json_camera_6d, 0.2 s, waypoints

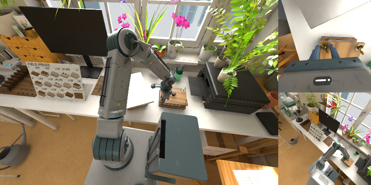R 178 52 823, 0 61 79, 1 -79 61, 36. Base. Head -80 53. Camera 774, 0 -61 -80
{"arm": {"position": [0.178, 0.052, 0.823], "rotation": [-1.000, -0.006, 0.009, 0.011, -0.794, 0.607], "gripper": 0.036}, "base": [0.000, 0.000, 0.000], "head": [-1.400, 0.919]}

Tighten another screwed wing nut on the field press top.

{"arm": {"position": [0.193, 0.025, 0.801], "rotation": [-1.000, -0.008, 0.011, 0.013, -0.794, 0.607], "gripper": 0.039}, "base": [0.000, 0.000, 0.000], "head": [-1.396, 0.919]}
